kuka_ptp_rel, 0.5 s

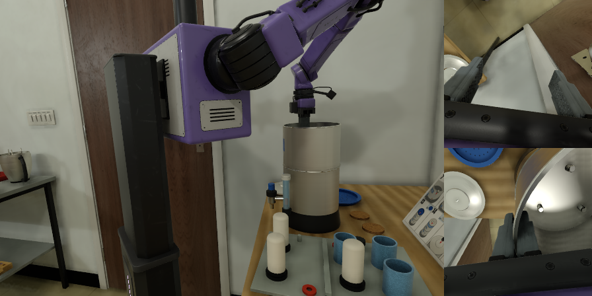R joints 125 19 54 106 99 74 82, 443 -45 275, 0 0 -100, -56 -83 1, 7. L joints 149 111 46 136 -35 -145 90, 326 385 312, 0 0 -100, 0 100 0, 94. Torso joints 846. Base. Camera -243 -652 398, 50 85 -17, 86 -51 -6

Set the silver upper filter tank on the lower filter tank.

R: PTP_REL {A1 0.09, A2 0.12, A3 -0.14, A4 0.42, A5 -0.40, A6 -0.54, A7 1.07}
R: GRIP(25.2)
L: PTP_REL {A1 0.04, A2 -0.06, A3 -0.05, A4 -0.03, A5 -0.01, A6 0.05, A7 -0.01}
